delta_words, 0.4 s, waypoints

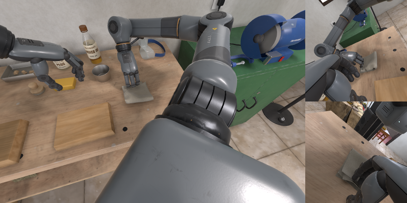R -89 437 450, -2 100 8, 27 8 -96, 35, tips 17 21 124, 26 72 125, 6 72 125, -15 72 121. L -248 270 273, 0 100 0, -72 0 -69, 45, tips 17 -16 123, 26 -77 125, 6 -77 124, -15 -77 121. Camera 465, 0 81 59, 100 0 0

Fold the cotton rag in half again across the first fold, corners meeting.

R up 25 cw 15 open 16t500491500i501510500m500510500r499510500 L right 0 open 1t500500500i500500500m500500500r500500500
